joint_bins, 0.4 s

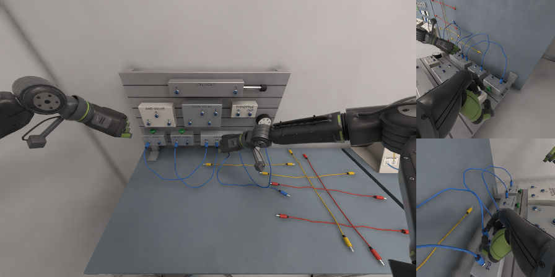R joints 110 32 -132 97 81 -13 -31, 576 -93 981, 63 -8 -77, -3 99 -12, 3, tips 18 34 106, 18 58 108, 6 45 63, -10 43 57, -22 41 51. L joints 107 72 -92 109 93 -65 -82, 518 328 1145, 73 29 -61, 7 86 50, 13, tips 18 -27 107, 17 -67 108, 6 -44 75, -10 -40 66, -21 -39 60. Torso joints 469. Base. Head 0 40. Camera 109 1 1447, 76 0 -65, 0 -100 0

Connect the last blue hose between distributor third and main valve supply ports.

87 150 192 129 117 83 104 1 128 128 128 128 128 128 128 128 128 128 128 128 128 128 128 130 127 129 127 129 126 128 36 128 128 128 128 128 128 128 128 128 128 128 128 128 128 128 125 128 128 128 128 128
